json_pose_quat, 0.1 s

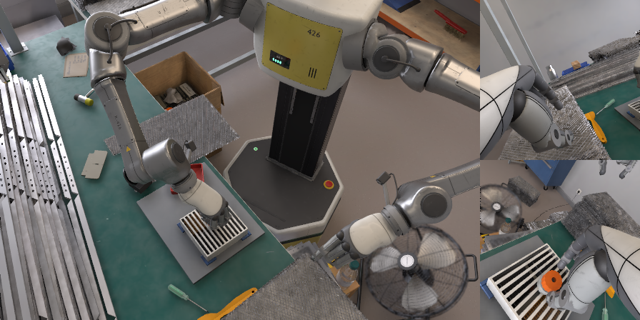R 591 16 89, -1 0 -100, 0 100 0, 25, tips 14 22 134, 17 80 136, 7 47 80, -11 43 71. L 589 307 219, 33 -41 -85, -82 32 -47, 23, tips 14 -23 134, 16 -78 135, 7 -47 80, -11 -43 72. Base. Camera 977 303 1026, -51 -28 -82, -51 86 2
{"right": {"position": [0.591, 0.016, 0.089], "rotation": [0.004, -0.001, -1.000, 0.000], "gripper": 0.025, "thumb": [0.014, 0.022, 0.134], "index": [0.017, 0.080, 0.136], "middle": [0.007, 0.047, 0.080], "ring": [-0.011, 0.043, 0.071]}, "left": {"position": [0.589, 0.307, 0.219], "rotation": [0.028, -0.517, 0.812, -0.271], "gripper": 0.023, "thumb": [0.014, -0.023, 0.134], "index": [0.016, -0.078, 0.135], "middle": [0.007, -0.047, 0.080], "ring": [-0.011, -0.043, 0.072]}, "base": [0.000, 0.000, 0.000]}

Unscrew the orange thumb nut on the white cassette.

{"right": {"position": [0.590, 0.016, 0.079], "rotation": [0.002, 0.001, -1.000, 0.002], "index": [0.017, 0.080, 0.135]}, "left": {"middle": [0.007, -0.047, 0.081]}}
